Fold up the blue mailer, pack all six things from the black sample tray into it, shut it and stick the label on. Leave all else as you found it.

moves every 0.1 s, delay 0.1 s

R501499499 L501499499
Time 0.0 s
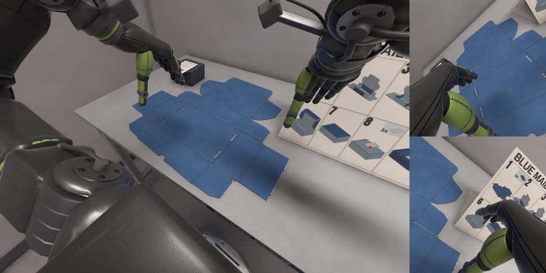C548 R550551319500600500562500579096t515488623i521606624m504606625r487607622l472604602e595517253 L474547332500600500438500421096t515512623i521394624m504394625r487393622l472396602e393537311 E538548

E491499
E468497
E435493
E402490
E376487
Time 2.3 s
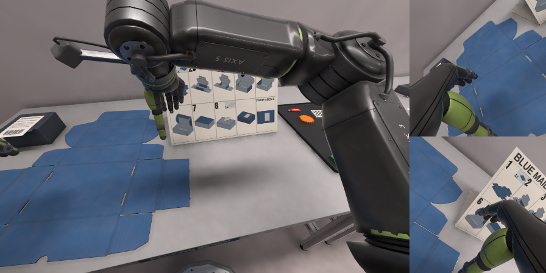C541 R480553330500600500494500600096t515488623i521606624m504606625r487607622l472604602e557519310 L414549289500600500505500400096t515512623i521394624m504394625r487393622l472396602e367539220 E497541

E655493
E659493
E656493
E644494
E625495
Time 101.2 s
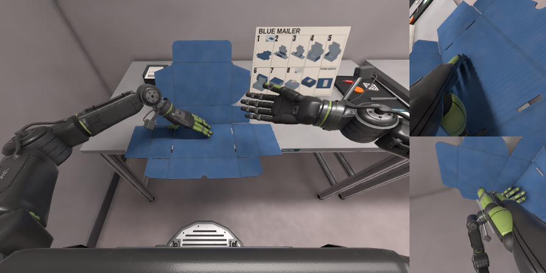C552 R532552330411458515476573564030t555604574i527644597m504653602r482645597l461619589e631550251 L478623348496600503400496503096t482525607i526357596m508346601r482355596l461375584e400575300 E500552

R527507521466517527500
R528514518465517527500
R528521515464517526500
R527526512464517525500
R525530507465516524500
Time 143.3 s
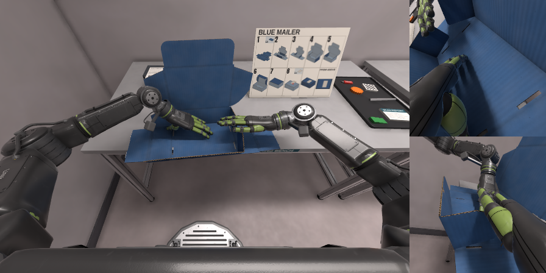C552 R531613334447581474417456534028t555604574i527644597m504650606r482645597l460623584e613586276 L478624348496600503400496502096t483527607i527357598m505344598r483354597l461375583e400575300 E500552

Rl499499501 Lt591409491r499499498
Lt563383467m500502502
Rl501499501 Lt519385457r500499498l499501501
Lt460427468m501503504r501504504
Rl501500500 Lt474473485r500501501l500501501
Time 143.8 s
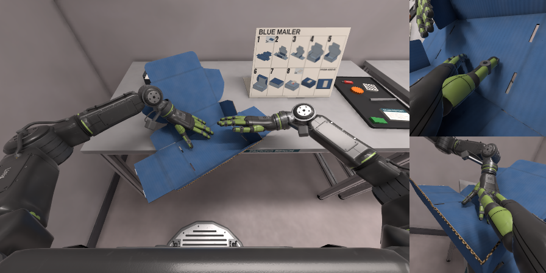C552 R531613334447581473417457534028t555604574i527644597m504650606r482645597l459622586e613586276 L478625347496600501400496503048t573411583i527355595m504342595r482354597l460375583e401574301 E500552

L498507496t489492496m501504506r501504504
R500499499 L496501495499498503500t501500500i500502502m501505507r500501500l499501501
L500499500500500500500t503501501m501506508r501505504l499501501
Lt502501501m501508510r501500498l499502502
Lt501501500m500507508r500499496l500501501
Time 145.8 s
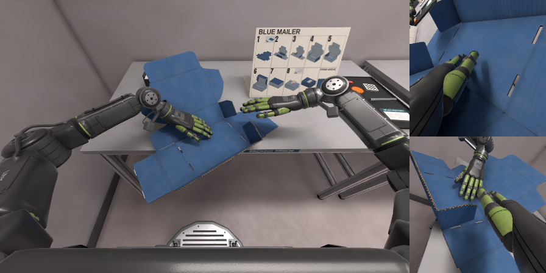C552 R557606350468595494407470523028t555604574i527644597m504650606r482645597l460622585e615577279 L478625347500600502400499502030t556396574i527356597m505346601r482355598l460377585e400576299 E500552

R523515515506500491500
R521518514505501492500
R516524512504500494500
R512527509503500496500
R506529504502500497500
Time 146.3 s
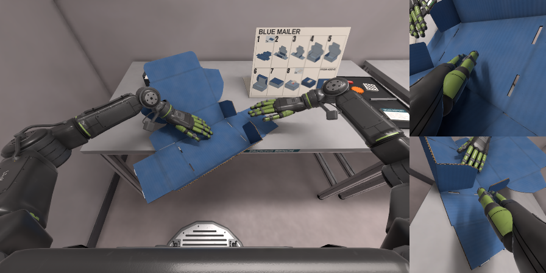C552 R569617358481598502404481521028t555604574i527644597m504650606r482645597l460622585e613576282 L478624347500600502400500502030t556396574i527356597m504346602r482355598l460377585e400576299 E500552

R501526500
R500520499
R500514499
R500507500
Rm500503496
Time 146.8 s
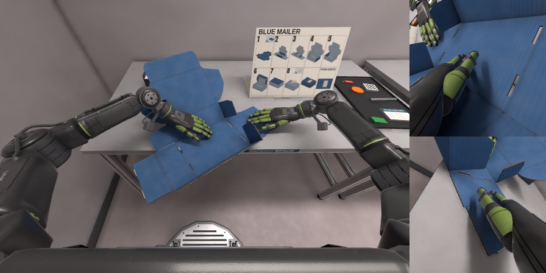C552 R570628359482598504404482521029t555604574i527644597m504651605r482645597l460622585e611581282 L478624347500600502400500502029t556396574i527356597m504347602r482355598l460377585e400576299 E500552

R499500499500500499500m500502496
Rm500502496
Rm500502496
Rm500502495
R499500499
R499501499 L497503499
R499501499m500501500
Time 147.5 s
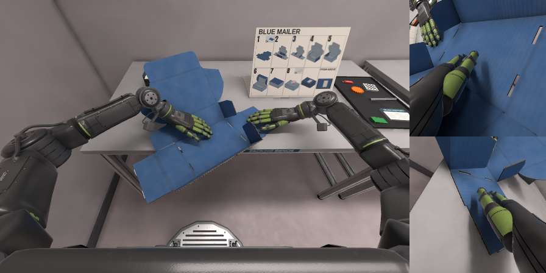C552 R570629359483598504404482521030t555604574i527644597m504653601r482645597l460622585e611581282 L478624347500600502400500502029t556396574i527356597m504346602r482355598l460377585e400576299 E500552

R500501499m500500502 Lm499508507
R500501500
R500501499
R501502497m500497503
R502501494500501499500r500500501 L497503500500499502500m499507507
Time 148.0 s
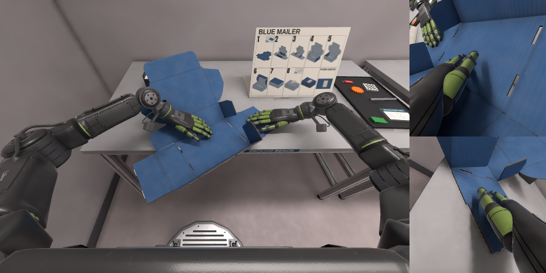C552 R570630359482598504404482521031t555604574i527644597m504655600r482645597l460622585e611582282 L478625347500600502400500502029t556396574i527356597m504347601r482355598l460377585e400576299 E500552

R503501491m500496504 L497503500500498502500
R503501489499501499500i501500500 L497502500499497503500m498507507
R503501488m501497504r501498502 L496502500499496503500
R502501488500501499500r501497503 L496502501500496502500
R502501487i500499501m502496505r501498502 L497503500500497502500m498506507
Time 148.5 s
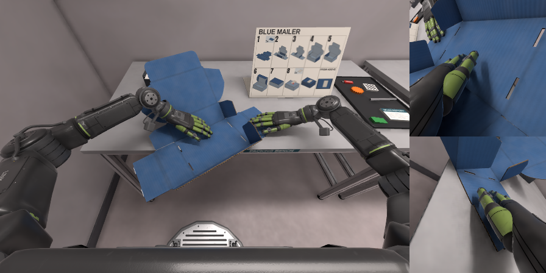C552 R572630355482598504404482523031t555604574i527644596m503655599r482646597l460622585e614582278 L478625347499600502400499499029t556396574i527356597m505347601r482355598l460377585e399575299 E500552

R502501486m503495506r500500499 L497503500499497502500
R501501486499501499500m503495506r501500500 L497503500499497502500m498506508
R501501487m503494507 L498503500500496503500m497509510
R500502487r500500501 L498502500500496503500m496508509
R500502486499500499500m504494507 L497503500499496503500
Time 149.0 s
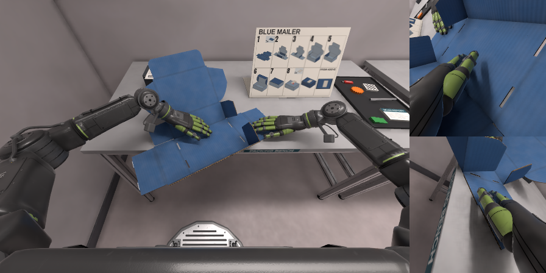C552 R573630349482598505405481525030t555604574i527644597m503655600r483645597l460622585e618581271 L478625348500600502400500494030t556396574i527356597m507346602r482355598l460377585e398576298 E500552

R499502486 L497504501499496502500m495508508
R499502486499500498500r500499500 L498503500499496502500
R498502486499500498500 L497503500499496503500m495508508
R498502486500500498500m504494507 L497503499m496507507
R498502486499500498500 L497503499500497503500
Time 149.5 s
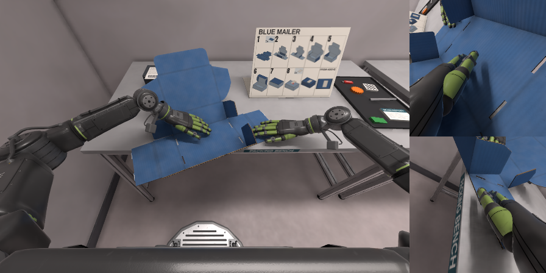C552 R572630343482598505406481527030t555604574i527644597m503655601r482644599l460622585e622579265 L478624348500600502401500489029t556396574i527356597m504347603r482355598l460377585e398576298 E500552

R498503488499500498500m505494506r501501498 L497503499500496503500
R497503490m505493507r501501497 L497503500499497503500m496507507
R498503492r501501497 L497503500
R499503494r501501496 L498503500499498503500
Lm497507507
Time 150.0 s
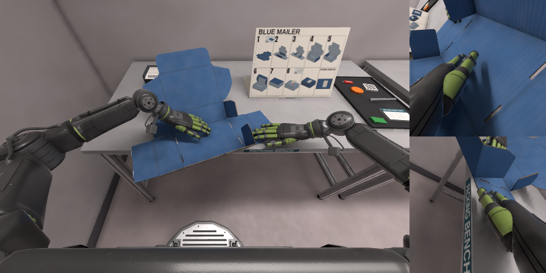C552 R571630339482598506406481528030t555604574i527643597m505654601r482644599l460622585e624577261 L477625348500600502401500486029t556396574i527356597m503347602r482355598l460377585e397576297 E500552

Rr500501497
Rr500500501
R500500498r500500501 L497503500m498507506
R500495499499499498500r500499502
R501490503m503493508 L497502500
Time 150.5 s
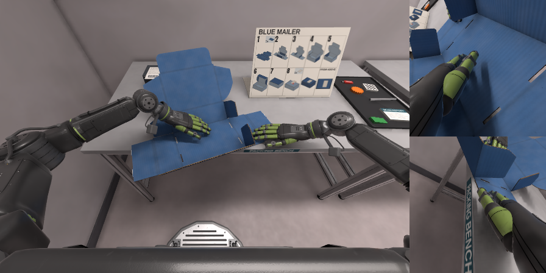C552 R571630338482598506406481528030t555604574i527643597m505654601r483645597l460622585e624577261 L477624348500600502401500485029t556396574i527356597m504347602r482355598l460377585e397576297 E500552

R505487511m502494506 L497501500
R508487519500500499500 Lm498506507
R511490524m497504496 L498501500
R512494526m497506493 L498500500
R512497527m497506494 L498500500m498507507
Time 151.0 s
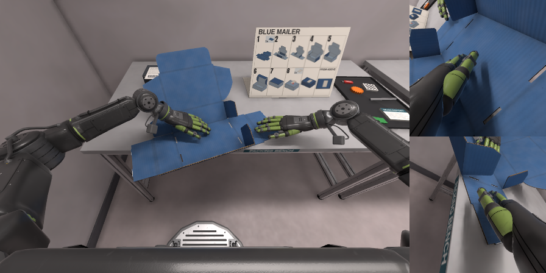C552 R575624346483598505406483528027t555604574i527643597m507648608r483645598l460622585e621578267 L477624348499600502401499485029t556396574i527356597m504347602r482355598l460377585e397575297 E500552

R512499528 L498500500m498506507
R512501528500499500500 L498500500
R511504526 L498500499m498505505
R508509523 L498500499m498505505
R505512517500499499500
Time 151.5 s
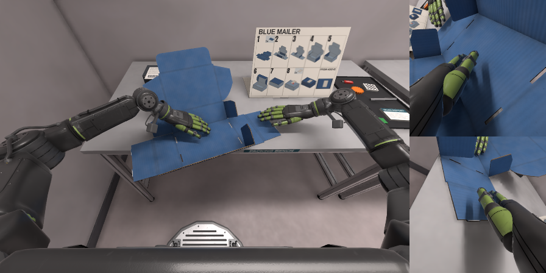C552 R583626362482598504406482527030t555604574i527643597m505654602r483645598l460622585e610580284 L477623348499600502401499485028t556396574i527356597m504349604r482355598l460377585e397575297 E500552

R502513508 L497500499m499503503
R500512501501500499500
hold
Rm499497503 Lm500502502
R500504499m499496504
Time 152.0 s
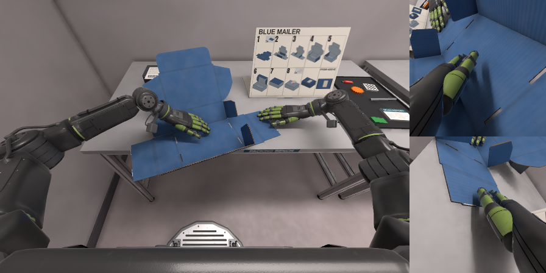C552 R584630366482598506405481526032t555604574i527644596m505656598r483646596l460622585e606581288 L477623348498600502401498485029t556396574i527356597m503348604r482355598l460377585e397575297 E500552

hold
Ri499498502r500498502 Lm500502502
Ri499498503r499498503
R500503498i499497503
R501502495
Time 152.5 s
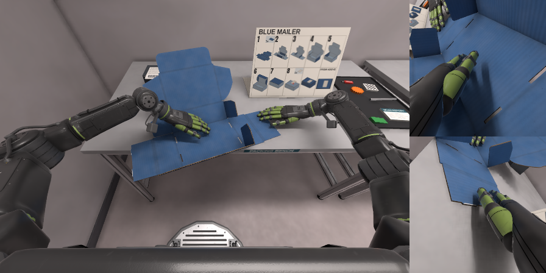C552 R584631366481598506405480526032t555604574i527645595m505656598r482646596l460622585e606581288 L477624348498600501401498485029t556396574i527356597m504347603r482355598l460377585e397575297 E500552

R501502492m499496505r500498502 Lm501502502
R503502489m500496505r500499501
R504502486i501497503m501495506r501499502 Lm500502502
R504502484i501497504m501495506r501497503e512498487
R503502483m501494507r501498502 Lm499501502
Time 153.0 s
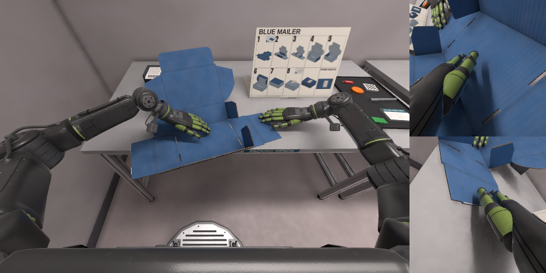C552 R585630362482598506405481526031t555604574i526644596m503656599r481646597l460622585e610582284 L477624348498600501401498485029t556396574i527356597m505347602r482355598l460377585e397575297 E500552

R503502483i501497504m501494507r501498502
R502502483i501497503m501494508
R502502483m502494508r501499501 Lm499502502
R502503483i500498502m502494507 Lm499503503
R502503484 Lm499503502
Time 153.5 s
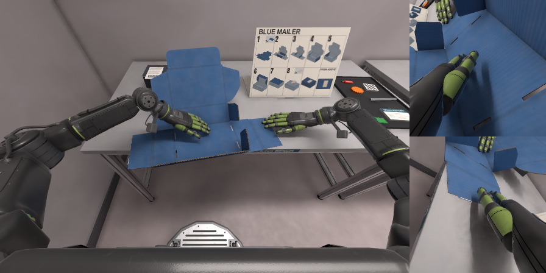C552 R586630353481598506406481527029t555604574i527642598m503654602r482643599l460622585e617581274 L477623348498600501401498485029t556396574i527356597m505347603r482355598l460377585e397575297 E500552

R501503484i500499501m503494507r501500500 Lm499501500
R501503484m504495505r500501499
R501503484i500500501m504494506 Lm498501501
R501504487m505495505 Lm498502503
R500504490i499500500m505494506
